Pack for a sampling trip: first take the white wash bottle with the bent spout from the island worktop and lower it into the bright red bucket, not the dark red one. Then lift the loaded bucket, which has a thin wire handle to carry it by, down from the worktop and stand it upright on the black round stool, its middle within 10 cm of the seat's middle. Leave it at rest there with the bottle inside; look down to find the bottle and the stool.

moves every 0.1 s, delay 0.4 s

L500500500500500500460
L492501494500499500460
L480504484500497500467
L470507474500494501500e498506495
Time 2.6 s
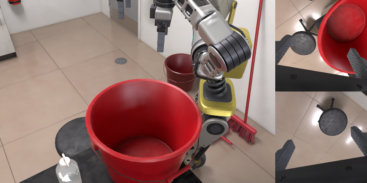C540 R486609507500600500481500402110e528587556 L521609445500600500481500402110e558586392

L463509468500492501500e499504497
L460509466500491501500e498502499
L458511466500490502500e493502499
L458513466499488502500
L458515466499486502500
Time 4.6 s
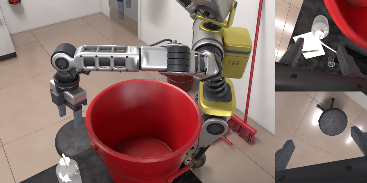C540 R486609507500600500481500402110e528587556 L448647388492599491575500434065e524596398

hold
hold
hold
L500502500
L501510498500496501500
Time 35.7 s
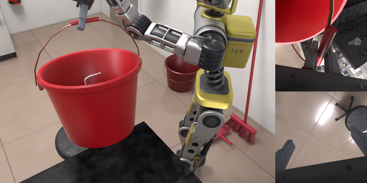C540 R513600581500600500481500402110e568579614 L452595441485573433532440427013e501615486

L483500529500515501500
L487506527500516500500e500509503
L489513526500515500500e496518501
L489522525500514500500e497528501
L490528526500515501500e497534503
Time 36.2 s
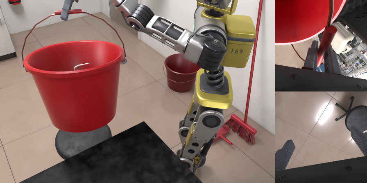C540 R513600581500600500481500402110e568579615 L435596460471573438515439422013e503605486

Re500498500 L491535526499515500500e499540503
L492540525499514500500e502540502
L493544524500513500500e504540501
L494545522500512500500e506539499
L495545521500512500500e506539493
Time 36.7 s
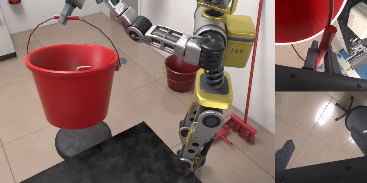C540 R513600581500600500481500402110e568579615 L429606473455573448494440420013e502618488

L495546521500513499500e504537487
L495546521500514499500e503535482
L495546521500514500500e502532479
L495544520500514500500e503528478
L495541518500515500500e506524484
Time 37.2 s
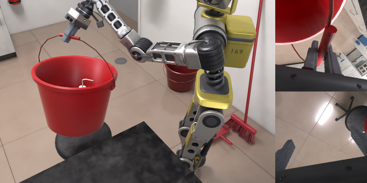C540 R513600581500600500481500402110e568579614 L424634488441572463472439426013e505642487

L495538516500514500500e508521490
L495533514500512500500e508517494
L496528510500507500500
L497524506
L498520503
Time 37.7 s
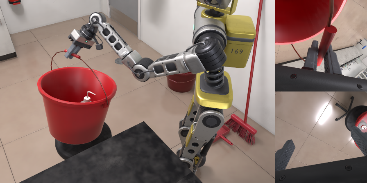C540 R513600581500600500481500402110e568579614 L421661499434572481452439437013e507659477

L499515500
L500512498
L499510496
L498510496
L497512495
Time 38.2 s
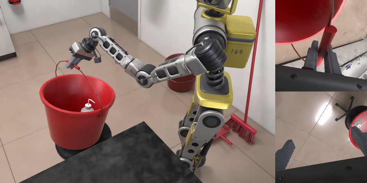C540 R513600581500600500481500402110e568579614 L418676503432572487447439441013e511666475

L497511495500500499500
L497508496
L498503497
hold
hold
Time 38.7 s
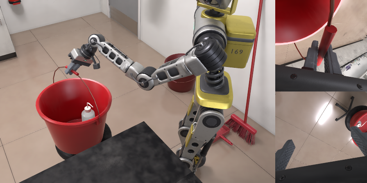C540 R513600581500600500481500402110e568579614 L416683500432572487447439441013e512668473

hold
L500502499500500500519
hold
hold
hold
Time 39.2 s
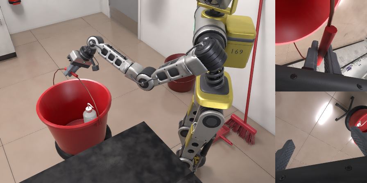C540 R513600581500600500481500402110e568579614 L415684500432573487446439441013e511668472

L505499506499501503500
L514497515497502507500
L522499525497504509500
L527506532500507510500
L529514534503509509500
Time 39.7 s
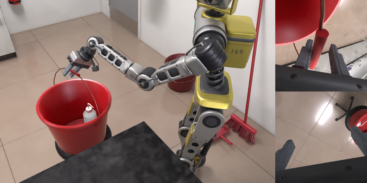C540 R513600581500600500481500402110e568579614 L416685500432572487447439441032e511668472

L528521533506509508500
L528525531507509507500
L529527529507509506500e525518488
L529528525506508506500e518515481
L529531521505507506500e513513477
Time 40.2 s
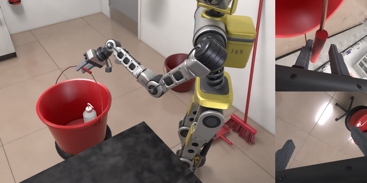C540 R513600581500600500481500402110e568579614 L429688515420560496451431447032e523679473

L528535518503506506500e514512482
L526537514499505506500e516509490
L522539511495503508500e508504494
L516542508490502511500e500500501
L518539504486500512500e497498505
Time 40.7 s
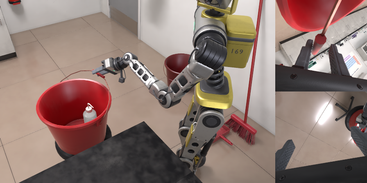C540 R513600581500600500481500402110e568579614 L445704529414549514452431446032e535688465

L528532502485500513500e499498506
L533515501488500511500e502500502
L533493504493500506500e506503497
L529474507e508505493
L522461506
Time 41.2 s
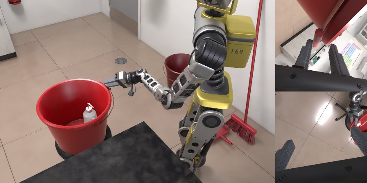C540 R513600581500600500481500402110e568579614 L457726534407534511465415461032e538690464

L515455504
L511453502
L509454501
L507457501
L504469500
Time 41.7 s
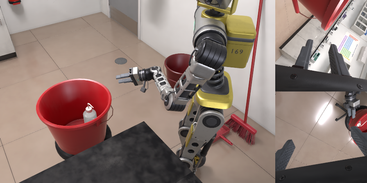C540 R513600581500600500481500402110e568579614 L473715536404527509472409469032e542692462

L501486500
hold
hold
hold
hold
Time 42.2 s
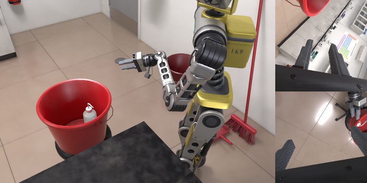C540 R513600581500600500481500402110e568579614 L477695536404527509471409469032e543692462

hold
hold
hold
hold
hold
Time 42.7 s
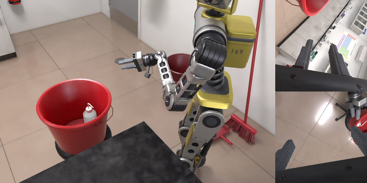C540 R513600581500600500481500402110e568579614 L477695537404527508472409469032e543692462

hold
hold
hold
hold
hold
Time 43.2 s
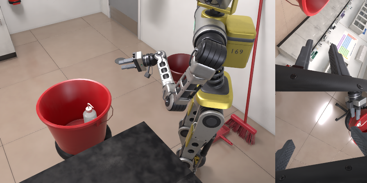C540 R513600581500600500481500402110e568579614 L477695537404527508472409469032e543692462

done
